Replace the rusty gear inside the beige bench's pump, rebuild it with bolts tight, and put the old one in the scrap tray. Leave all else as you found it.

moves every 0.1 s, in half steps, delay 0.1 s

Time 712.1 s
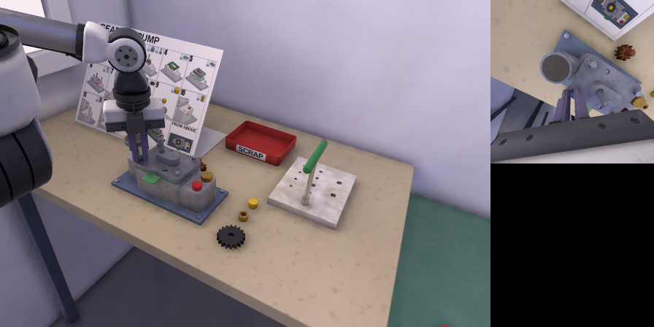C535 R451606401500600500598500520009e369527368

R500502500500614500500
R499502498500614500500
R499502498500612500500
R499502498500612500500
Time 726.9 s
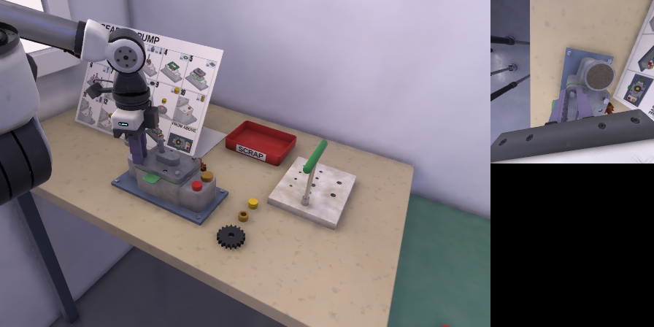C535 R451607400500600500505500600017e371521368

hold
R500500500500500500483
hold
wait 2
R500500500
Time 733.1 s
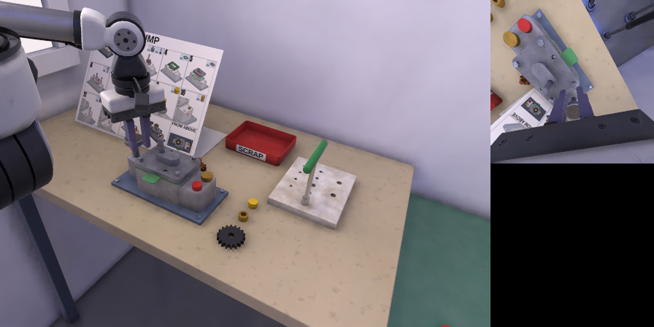C535 R451600403500600500429500429019e368529368

R498498515500396500500
R498496515500396500500
R498496515500398500500
R498496515500398500500
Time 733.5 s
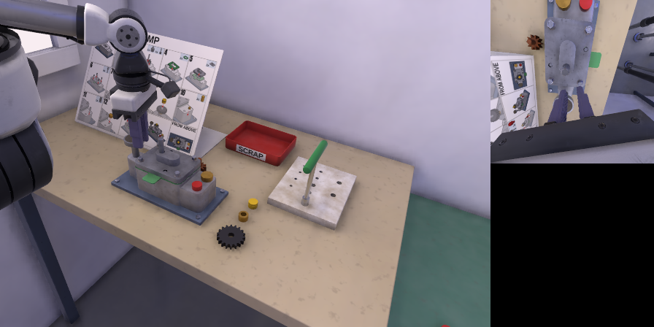C535 R451599406500600500495500400019e370525368

R498498515500396500500
R498498513500396500500
R500498512500396500500e507488503
R503498512502396499500e500516507
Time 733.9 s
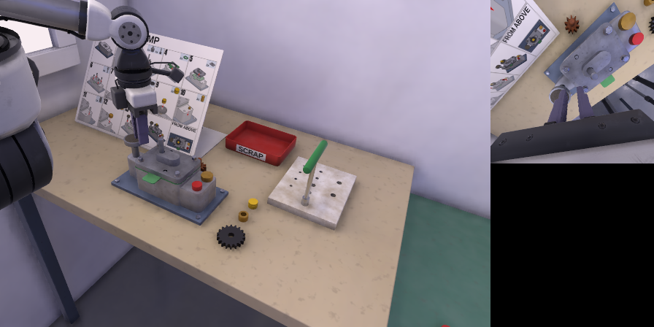C535 R450599408500600499555499417019e372520368

R506500510500396500500
R510502508500398500500
R512502509501398502500e516482511
R512502509501396502500e507514515
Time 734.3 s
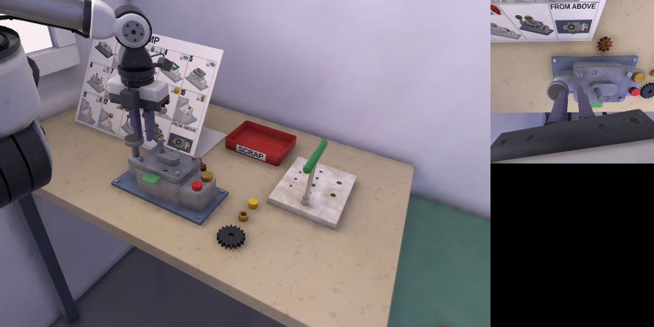C535 R451599410500600500597500475019e373520370

R512502509500396500500
R512504509500396500500e510502513
R512504509500396500500
R514506508500396500500e515492512
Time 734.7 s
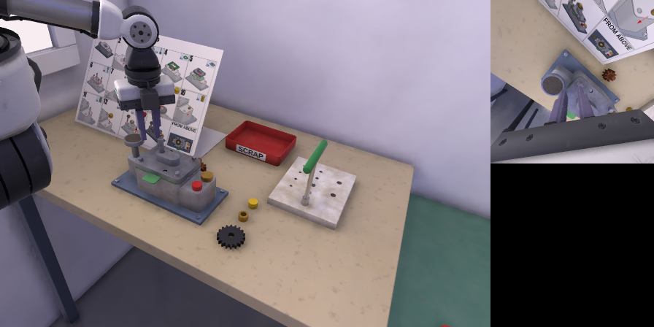C535 R454599412500600500589500546019e375521373

R512502509500398500500e507512515
R512502509500398500500
R511504507500402500500e511500510
R510510505500412500500
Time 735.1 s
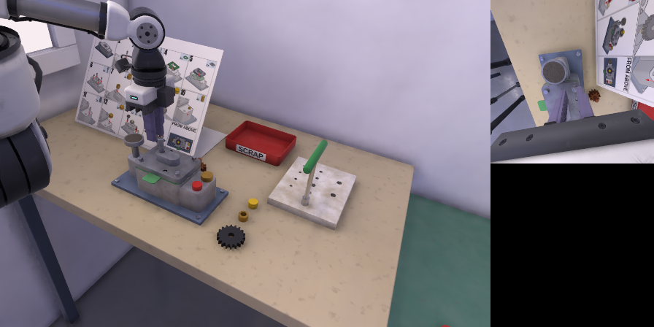C535 R457600414500600500528500596019e377521375

R507516503500444500500
R504520502500476500500
R501518502
R500512500
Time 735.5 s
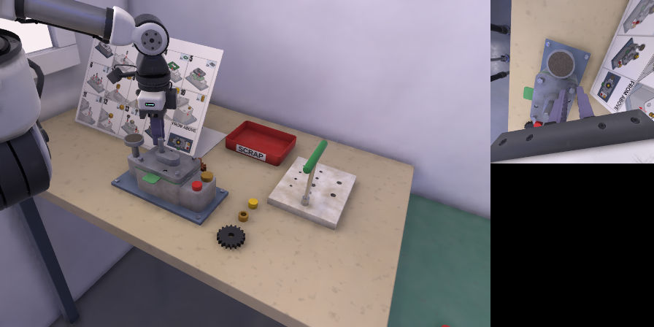C535 R458603415500600500494500600019e379520377

R497506499
R500506500
R501506502
R501506502
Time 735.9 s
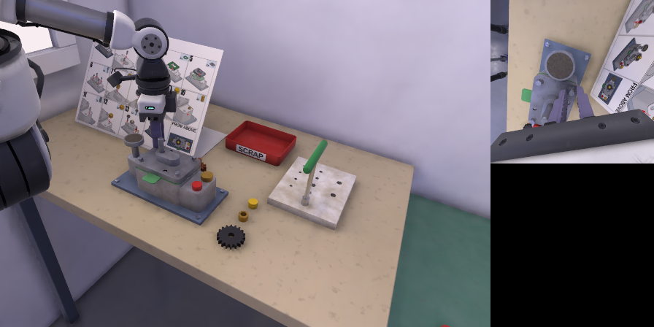C535 R458605415500600500494500600019e379521377

R500504500
hold
R500502500
hold
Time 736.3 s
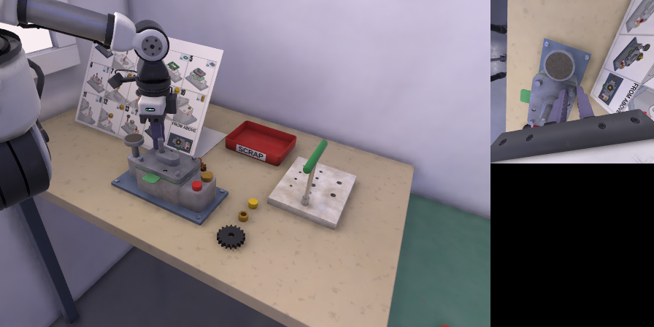C535 R458606415500600500495500600019e380522378

hold
hold
R499498498
R498498497500500500490
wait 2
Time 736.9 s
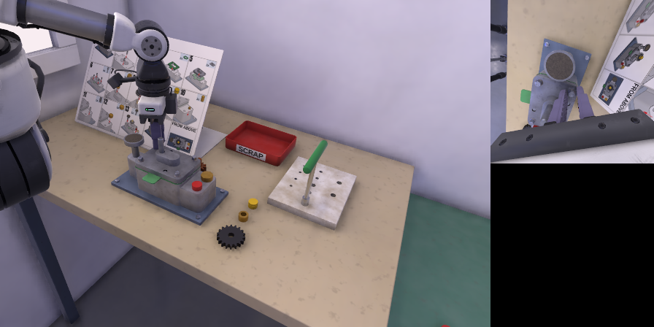C535 R458606415500600500495500600019e379522377

hold
R501500502500500500497
R502502499
R502504499500504500500
R503504501500526500500
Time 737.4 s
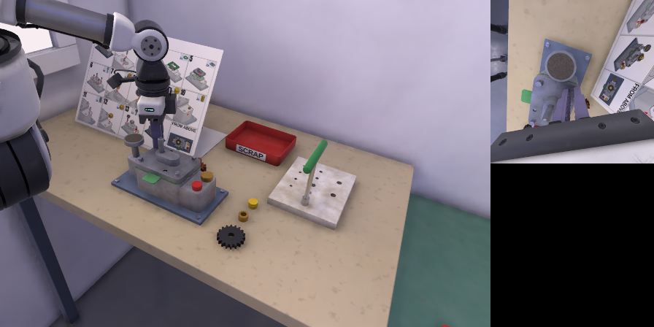C535 R458605414500600500495500600009e379522377

R503504501500554500500
R501504502500584500500
R501502502500602500500
R502502499500612500500
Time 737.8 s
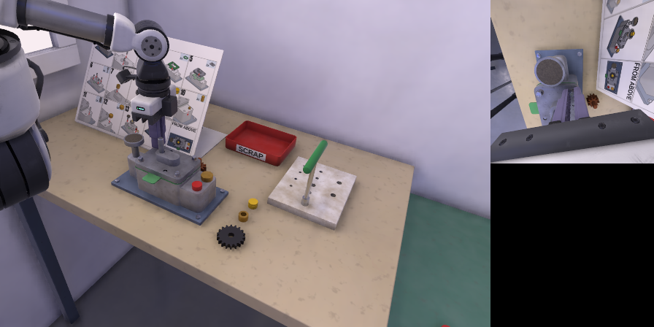C535 R458606414500600500536500593009e379523378

R502504499500614500500
R502502499499614498500
R502502499499614498500
R500502500499614498500
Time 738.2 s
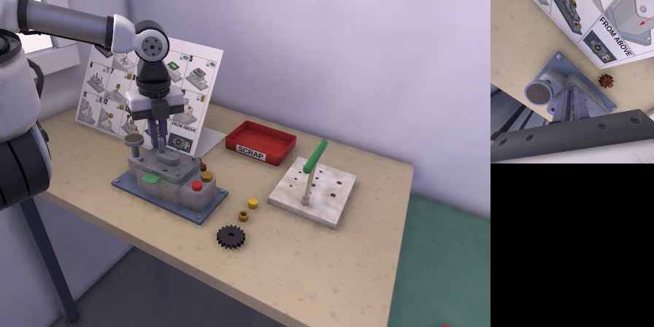C535 R458606414500600500592500540009e378526378

R500504500500614500500
R499502498500614500500e493524500
R499502498500614500500
R499502498500612500500
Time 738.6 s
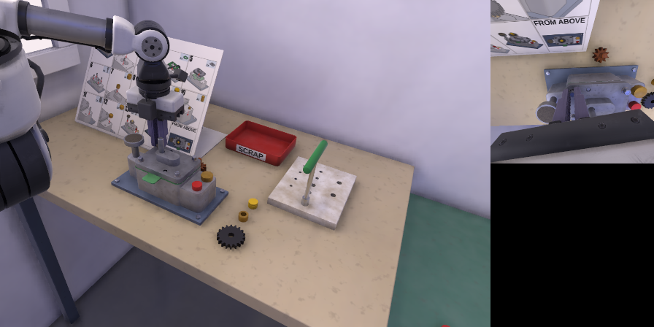C535 R458606414500600500592500462009e377530378

R497502499500612500500
R497502499500612500500
R497502499498612501500
R497502499498612501500
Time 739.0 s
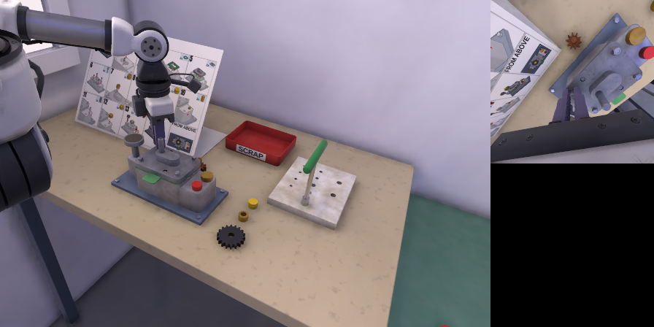C535 R458606414500600500547500412009e376533378

R497502499500612500500
R497502499500612500500
R498502501500612500500
R498502501501614502500
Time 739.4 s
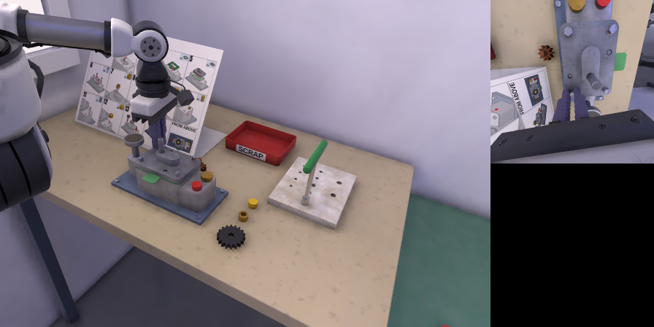C535 R458606414500600500461500408009e376535378

R498502501501614502500
R498502501501612502500
R498502501498612501500
R498502501500612500500
